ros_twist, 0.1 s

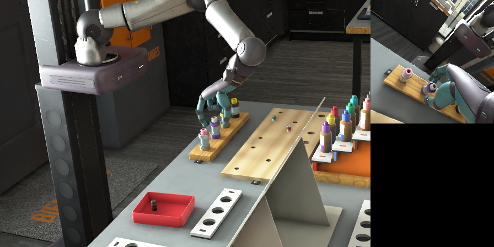R 507 -81 65, 1 -3 -100, -100 -6 -1, 41, tips 15 18 124, 24 74 125, 6 75 125, -10 41 64, -22 41 57. Base. Camera 1266 -1505 733, -48 79 -38, 87 49 -8

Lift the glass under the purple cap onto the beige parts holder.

twist: {linear: {x: -0.001, y: 0.001, z: -0.005}, angular: {x: 0.00, y: 0.00, z: -2.07}}
gripper: {position: 0.041}
thumb: {thumb_x: 0.000, thumb_y: 0.000, thumb_z: 0.000}
index: {index_x: 0.000, index_y: 0.000, index_z: 0.000}
middle: {middle_x: 0.000, middle_y: 0.000, middle_z: 0.000}
ring: {ring_x: 0.000, ring_y: 0.000, ring_z: 0.000}
little: {little_x: 0.009, little_y: -0.001, little_z: 0.005}
cmd_vel: {linear: {x: 0.000, y: 0.000}, angular: {z: 0.00}}
